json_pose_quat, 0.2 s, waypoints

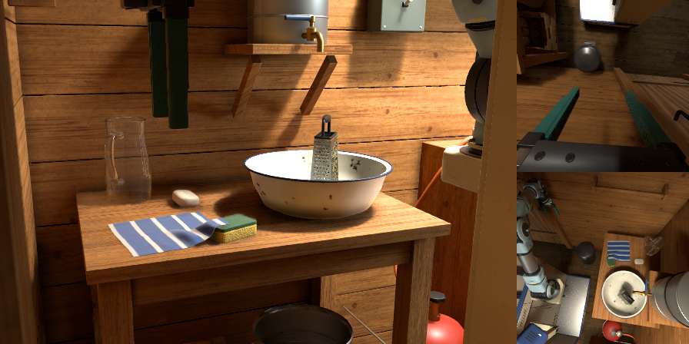R 709 -35 1128, 0 0 -100, 0 100 0, 80. Camera 812 501 1190, -34 -91 -23, -94 35 1
{"arm": {"position": [0.709, -0.035, 1.128], "rotation": [0.000, 0.000, -1.000, 0.000], "gripper": 0.080}}

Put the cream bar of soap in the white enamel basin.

{}
